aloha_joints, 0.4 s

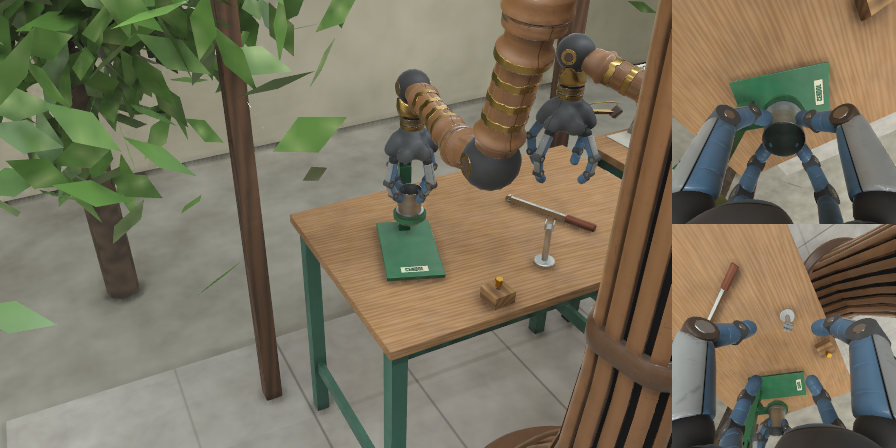R joints -28 -20 10 128 4 -107 -79, 366 -168 1058, 0 0 -100, -14 99 0, 109, tips 0 -65 179, 65 0 179, 0 64 179, -64 0 179. L joints -12 10 -4 85 0 -95 22, 599 98 968, 0 1 -100, -99 -11 0, 54, tips 0 36 178, 37 0 178, 1 -37 179, -37 0 179. Torso joints 712. Base. Camera -641 1019 1854, 74 -41 -54, -51 -86 -4
[-0.212, 0.182, -0.072, 1.475, 0.007, -1.659, 0.389, 0.28, 0.000, 0.036, 0.178, 0.037, 0.000, 0.178, 0.001, -0.037, 0.179, -0.037, 0.000, 0.179, -0.481, -0.356, 0.170, 2.228, 0.062, -1.871, -1.373, 0.56, 0.000, -0.065, 0.179, 0.065, 0.000, 0.179, 0.000, 0.064, 0.179, -0.064, 0.000, 0.179, 0.712, 0.000, 0.000, 0.000]

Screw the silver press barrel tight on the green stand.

[-0.195, 0.180, -0.086, 1.477, 0.018, -1.652, 0.213, 0.20, 0.000, 0.030, 0.176, 0.028, -0.001, 0.175, 0.000, -0.025, 0.175, -0.025, 0.000, 0.175, -0.481, -0.356, 0.170, 2.228, 0.062, -1.871, -1.373, 0.56, 0.000, -0.065, 0.179, 0.065, 0.000, 0.179, 0.000, 0.065, 0.179, -0.065, 0.000, 0.179, 0.712, 0.000, 0.000, 0.000]
